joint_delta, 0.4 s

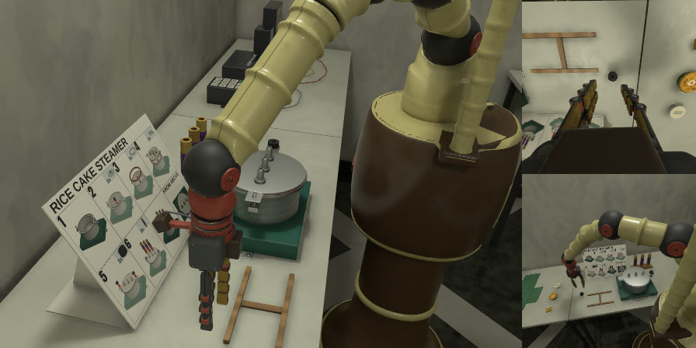R joints -63 49 22 60 0 48 -125, 362 660 135, 0 -1 -100, -15 99 -1, 50. Torso joints 335. Base. Camera 141 1211 760, 22 -83 -51, -95 -30 6

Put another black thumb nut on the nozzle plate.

R498558502463502471501500 B500500500
